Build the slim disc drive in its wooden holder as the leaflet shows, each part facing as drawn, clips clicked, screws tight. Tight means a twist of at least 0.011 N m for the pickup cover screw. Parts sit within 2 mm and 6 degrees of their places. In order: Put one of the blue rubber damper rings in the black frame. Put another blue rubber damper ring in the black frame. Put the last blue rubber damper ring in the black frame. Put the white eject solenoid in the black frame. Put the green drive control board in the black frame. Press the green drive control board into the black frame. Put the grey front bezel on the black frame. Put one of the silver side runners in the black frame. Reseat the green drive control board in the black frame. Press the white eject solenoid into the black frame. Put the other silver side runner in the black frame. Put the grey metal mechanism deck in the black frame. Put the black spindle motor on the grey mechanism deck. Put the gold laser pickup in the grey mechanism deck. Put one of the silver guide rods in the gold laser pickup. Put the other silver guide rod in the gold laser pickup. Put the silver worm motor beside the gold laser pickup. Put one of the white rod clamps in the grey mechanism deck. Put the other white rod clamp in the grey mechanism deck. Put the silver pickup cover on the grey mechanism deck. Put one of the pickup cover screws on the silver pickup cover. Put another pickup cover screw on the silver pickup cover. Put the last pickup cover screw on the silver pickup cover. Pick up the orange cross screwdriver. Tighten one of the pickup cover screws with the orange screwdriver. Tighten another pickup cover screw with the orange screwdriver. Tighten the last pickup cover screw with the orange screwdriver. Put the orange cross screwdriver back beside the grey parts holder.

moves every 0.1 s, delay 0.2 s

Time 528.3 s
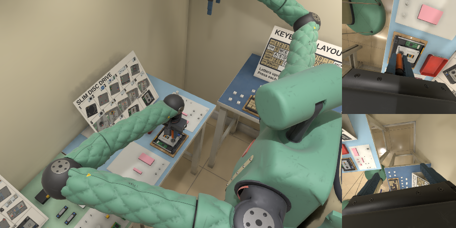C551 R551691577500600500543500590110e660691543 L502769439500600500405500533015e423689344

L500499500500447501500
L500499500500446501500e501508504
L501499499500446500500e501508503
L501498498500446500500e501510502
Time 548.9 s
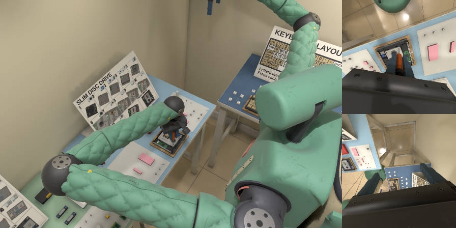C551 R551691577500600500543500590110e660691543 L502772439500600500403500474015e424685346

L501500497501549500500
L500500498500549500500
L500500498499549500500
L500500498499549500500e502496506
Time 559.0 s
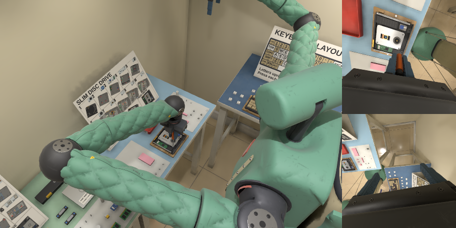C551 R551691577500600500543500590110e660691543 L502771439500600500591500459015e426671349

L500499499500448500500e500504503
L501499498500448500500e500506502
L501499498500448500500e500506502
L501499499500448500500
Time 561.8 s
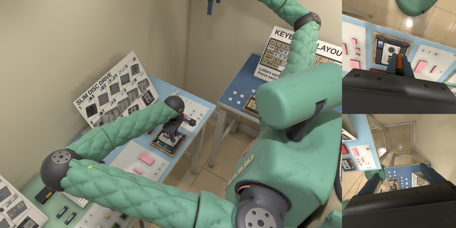C551 R551691577500600500543500590110e660691543 L502772439500600499450500413015e424681347

hold
L500500499
L500498499
hold
hold
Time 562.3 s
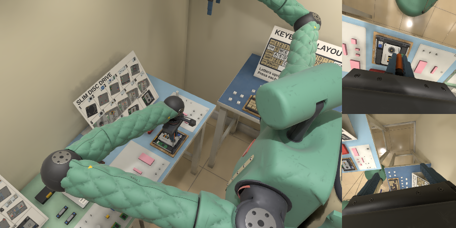C551 R551691577500600500543500590110e660691543 L502772439500600499450500413015e424681346

L500499499
L500501499
L500501499501505500500
L501502499501512500500
L501502498500522500500
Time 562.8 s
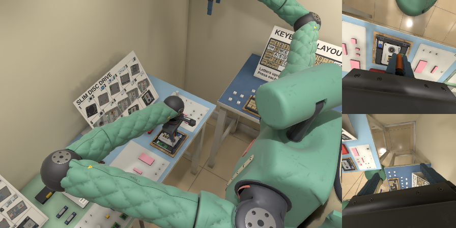C551 R551691577500600500543500590110e660691543 L502772439500600499450500414015e424681346

L501502498500531500500e502499505
L501502498500540500500e501498504
L501502498500546500500e501498504
L500502498500548500500e501499504
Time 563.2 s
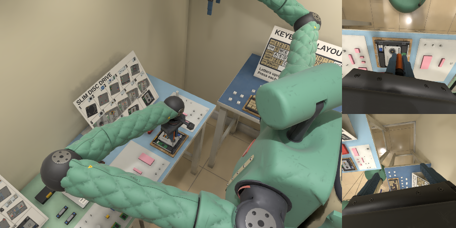C551 R551691577500600500543500590110e660691543 L502772439500600500422500437015e425679347

L500502498500549500500e501499504
L500502498500549500500
L500502498499549500500
L500502498499550501500
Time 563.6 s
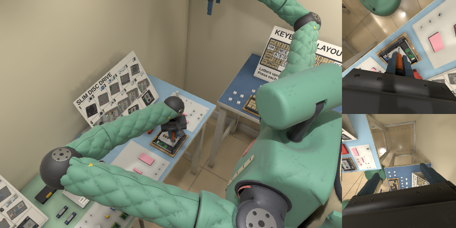C551 R551691577500600500543500590110e660691543 L502772439500600501400500501015e425677347

L501502498500550501500e502498506
L501502498500549501500e502497506
L500502498500549500500e502498505
L500502498499550500500e502499506
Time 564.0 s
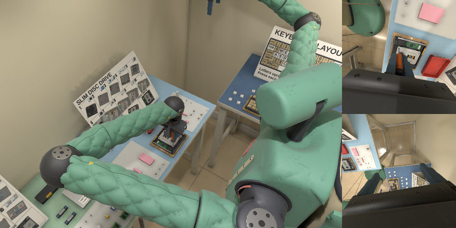C551 R551691577500600500543500590110e659691543 L502772439500600500424500566015e425675347

L500502498500550500500e502500506
L501502498500550501500
L501502498500550501500
L501502499500549501500
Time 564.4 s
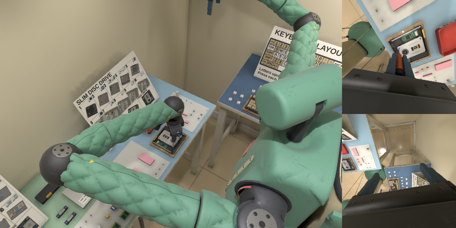C551 R551691577500600500543500590110e660691543 L502772439500600500487500599015e426674348

L500502499500550500500e502500505
L500502499500549500500e502499505
L500502499500549500500e501501504
L500502499500550500500e501502505
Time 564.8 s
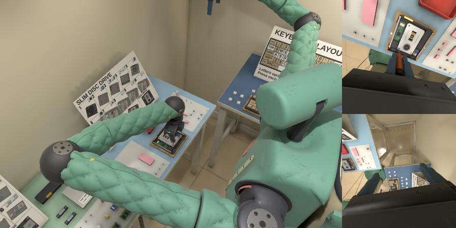C551 R551691577500600500543500590110e660691543 L502772439500600500547500588015e426672349

L500502499500550500500e501502505
L500502499501549500500e501501504
L500501499501549500500
L500501499500550500500
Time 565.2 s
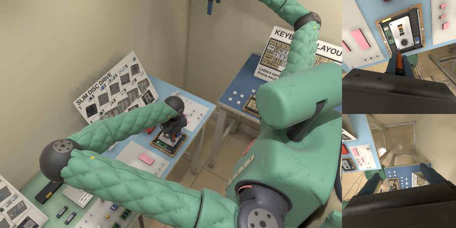C551 R551691577500600500543500590110e660691543 L502772439500600500596500528015e426671349

L500501499500548500500
L501501499501538500500
L501501499501525500500e502500504
L501501499501514500500e502500505
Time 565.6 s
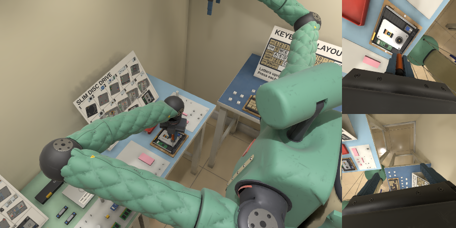C551 R551691577500600500543500590110e660691543 L502772439500600499592499462015e426670349

Le501503504
hold
L500500498500500500500
hold
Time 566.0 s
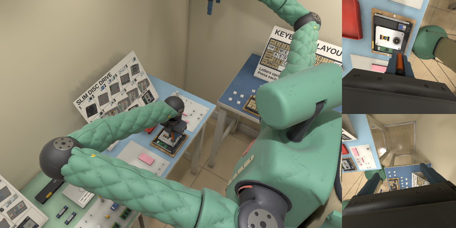C551 R551691577500600500543500590110e660691543 L502772439500600500584500446015e427669350

L500497498
L501494498500499500500
L501494498500494500500
L501496499500486500500
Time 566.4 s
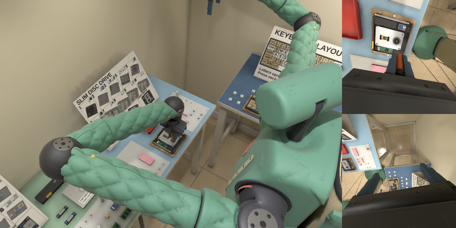C551 R551691577500600500543500590110e660691543 L502772439500600500585500447015e427669349

L500499499500471500500
L500499499500457500500
L500499499500449500500e501504504
L500498499500448500500e501502504
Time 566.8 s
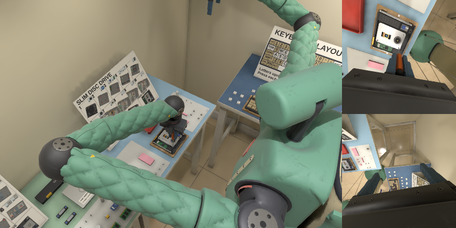C551 R551691577500600500543500590110e660691543 L502771439500600500597500474015e426670349

L501498499500449500500e501504504
L501499499500449500500e500506503
L501499499500448500500e500506503
L500499499500448500500e500506502
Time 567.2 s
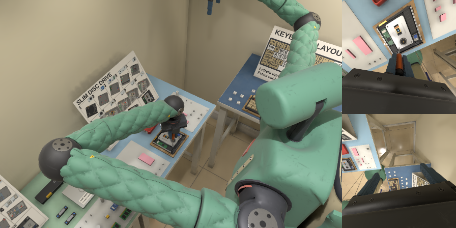C551 R551691577500600500543500590110e660691543 L502771439500600500588500547015e426670349

L501499498500447500500e500506502
L501498498500448500500e500506502
L501498499500448500500e500505503
L501499499500448500500
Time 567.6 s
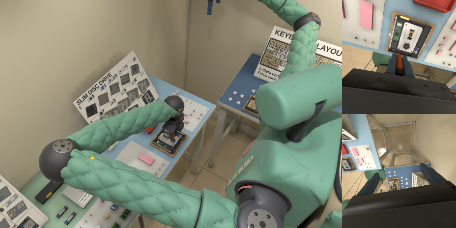C551 R551691577500600500543500590110e659691543 L502771439500600500532500595015e426671348

L500499499500448501500
L500499499500448501500
L501499499500448500500e500505503
L501499499501448500500e500504502
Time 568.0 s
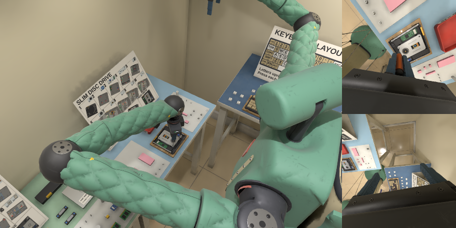C551 R551691577500600500543500590110e660691543 L502771439500600500459500591015e426673348

L500498498501448500500e500504501
L501499498500447500500e500507502
L501498499500449500500e500506503
L501499499500448500500e500507503
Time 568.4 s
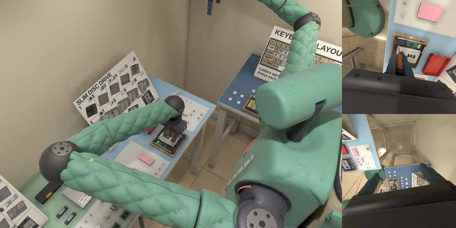C551 R551691577500600500543500590110e660691543 L502771439500600500407500538015e426673348

L500498499500447500500e500506503
L500499499500448500500e500507503
L500498499500448500500e500506502
L500500498500450500500e500507502
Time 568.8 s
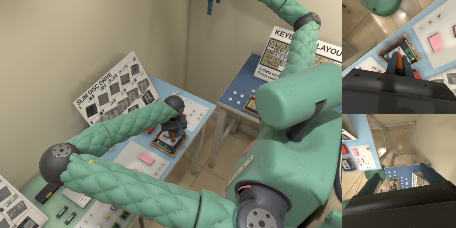C551 R551691577500600500543500590110e660691543 L502771439500600500406500465015e425675347

L500499498500462500500
L501499498500478500500
L501501498500490500500
L500502499
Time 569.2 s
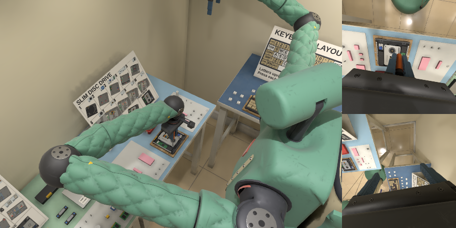C551 R551691577500600500543500590110e660691543 L502771439500600500444500417015e425676347

L500502499
L500502499
hold
hold
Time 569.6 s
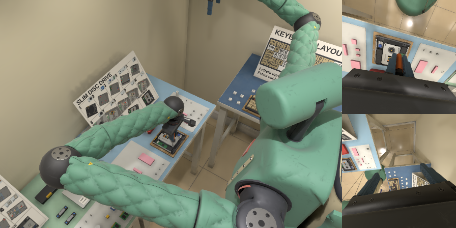C551 R551691577500600500543500590110e660691543 L502772439501600500449500414015e425677347

L501501499500506501500
L501501499500513501500
L500501499500521500500
L500501499500527500500
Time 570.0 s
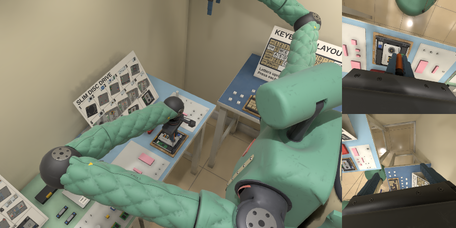C551 R551691577500600500543500590110e660691543 L502772439500600500444500417015e425677348

L500501499500530500500e501499504
L501501498501531500500e502498505
L501501498501532500500
L501501498500532500500
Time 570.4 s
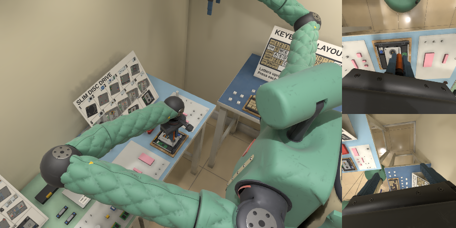C551 R551691577500600500543500590110e660691543 L502772439500600499417500444015e425676348

L501501499500532500500
L501501499500531500500
L501501498500532500500
L501501498500532500500e502500505
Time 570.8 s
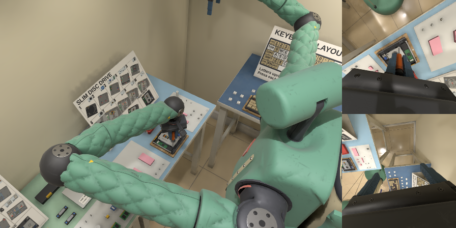C551 R551691577500600500543500590110e660691543 L502772439500600500401500485015e425675348

L501501498500532500500e502499505
L501501498500532500500e502500505
L501501498500531500500e501502504
L501501499500532499500e501502504
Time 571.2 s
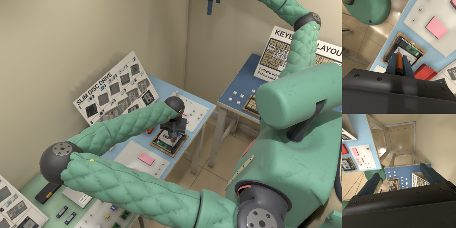C551 R551691577500600500543500590110e660691543 L502772439500600500403500525015e426674349

L501501499500532499500
L501501499500532500500
L501500499500532500500
L501500499500532500500
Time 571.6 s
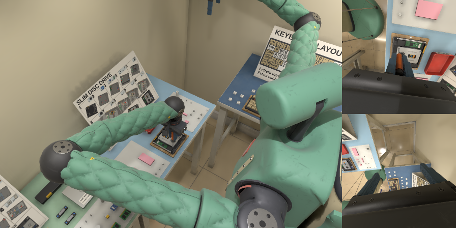C551 R551691577500600500543500590110e660691543 L502772439500600500427500569015e426672349

L501500498500531499500
L501501498500529499500
L501501498500519499500
Le501501504
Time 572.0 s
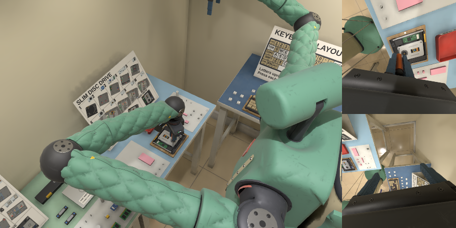C551 R551691577500600500543500590110e660691543 L502772439500600500465500594015e426672349

hold
hold
L501501499500506500500
L501501499500513500500
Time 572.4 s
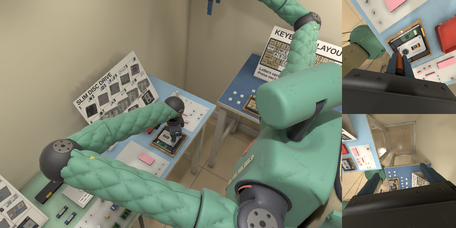C551 R551691577500600500543500590110e660691543 L502772439500600500475500597015e426671349

L501501498500522500500
L500501498500529499500
L500501498500533499500
L501501498500533500500
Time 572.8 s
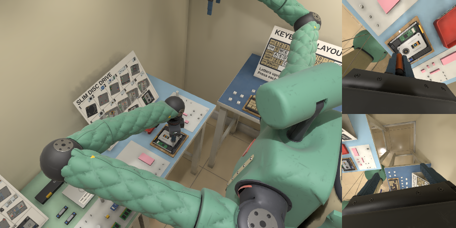C551 R551691577500600500543500590110e660691543 L502772439499600500497500600015e426671349

L501500498500533500500e502499505
L501500499500533500500e502499505
L500500499500533500500e502501505
L500500499500531500500e501502504
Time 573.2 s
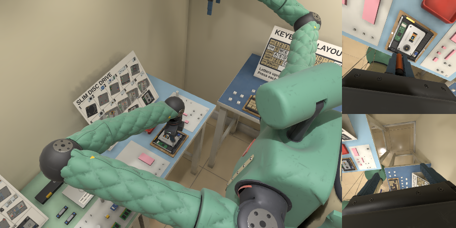C551 R551691577500600500543500590110e660691543 L502772439500600500543500590015e427670349

L500500498500520500500
hold
hold
hold
